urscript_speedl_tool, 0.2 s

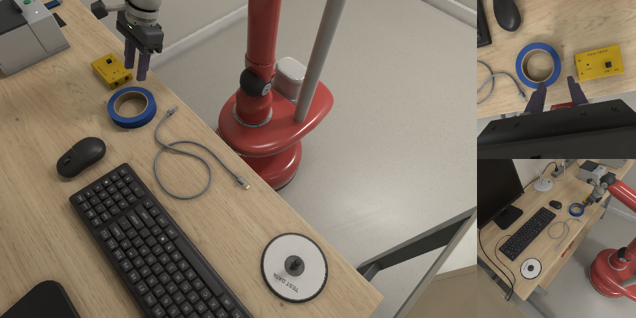R -235 523 538, -31 91 -27, -67 0 74, 42. Camera 1455, 2 87 49, 100 -2 0

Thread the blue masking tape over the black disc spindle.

speedl(in_tool([0.092, 0.017, 0.061, 0.04, 0.55, 0.02]), a=5)
rq_move(158)
